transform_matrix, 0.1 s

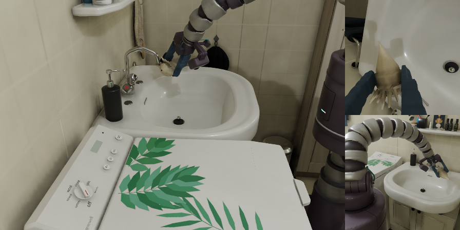R 740 -173 903, 34 -37 -87, -57 66 -50, 68. Camera 605 1110 1395, 10 -87 -48, -99 -11 -1
matrix: -0.752 -0.565 0.339 0.740 -0.659 0.656 -0.368 -0.173 -0.014 -0.501 -0.865 0.903; gripper: 0.068

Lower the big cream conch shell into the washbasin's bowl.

matrix: -0.852 -0.452 0.265 0.720 -0.524 0.732 -0.436 -0.162 0.003 -0.510 -0.860 0.894; gripper: 0.059
